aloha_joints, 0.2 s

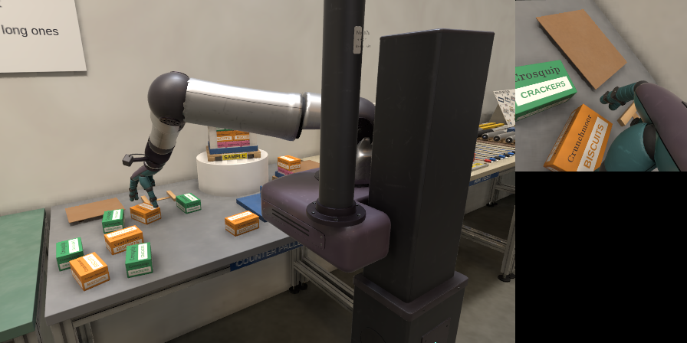R joints -59 80 -62 74 -79 -37 130, 653 308 884, -1 0 -100, 93 38 -1, 96, tips 15 -12 123, 24 106 124, 6 106 126, -10 40 66, -22 39 60. Torso joints 755. Base. Camera -392 490 1275, 82 -49 -29, -52 -86 -3
[-1.035, 1.389, -1.076, 1.296, -1.384, -0.653, 2.276, 1.00, 0.015, -0.012, 0.123, 0.024, 0.106, 0.124, 0.006, 0.106, 0.126, -0.010, 0.040, 0.066, -0.022, 0.039, 0.060, 0.755, 0.000, 0.000, 0.000]

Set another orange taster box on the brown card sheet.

[-1.027, 1.414, -1.056, 1.285, -1.353, -0.632, 2.254, 1.00, 0.015, -0.012, 0.123, 0.023, 0.106, 0.125, 0.006, 0.107, 0.125, -0.010, 0.040, 0.066, -0.022, 0.039, 0.060, 0.755, 0.000, 0.000, 0.000]
